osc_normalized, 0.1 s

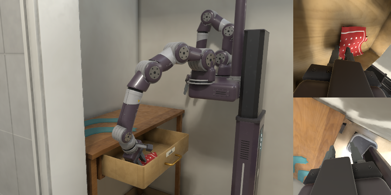R 276 -205 940, 29 -3 -96, -79 -58 -22, 50. L 237 439 711, -1 -61 -79, 0 -79 61, 23. Base. Camera -324 1289 1203, 52 -83 -18, -85 -53 0

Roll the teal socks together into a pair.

[0.000, 0.000, 0.000, 0.000, 0.000, 0.000, -0.06, 0.000, 0.031, 0.045, 0.033, 0.002, 0.000, 0.41, 0.000, 0.000, 0.000]
